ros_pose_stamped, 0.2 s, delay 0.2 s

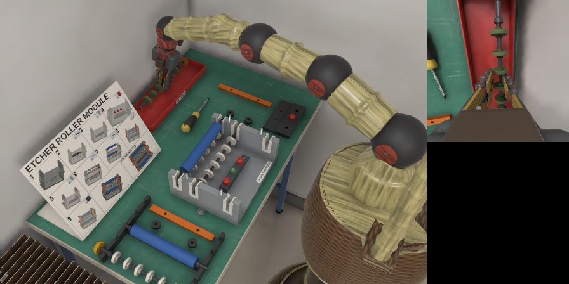R 884 -227 50, 17 0 -99, 99 -1 17, 21. Base. Camera 95 818 1232, 31 -57 -76, -88 -48 0
pose: {position: {x: 0.8844, y: -0.2271, z: 0.0503}, orientation: {x: 0.707, y: 0.702, z: 0.061, w: 0.059}}
gripper: {position: 0.0213}
base: {forward: 0.0000, left: 0.0000, turn_left: 0.000}

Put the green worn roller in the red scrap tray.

pose: {position: {x: 0.8843, y: -0.2271, z: 0.0263}, orientation: {x: 0.707, y: 0.702, z: 0.061, w: 0.059}}
gripper: {position: 0.0105}
base: {forward: -0.0001, left: 0.0000, turn_left: 0.000}
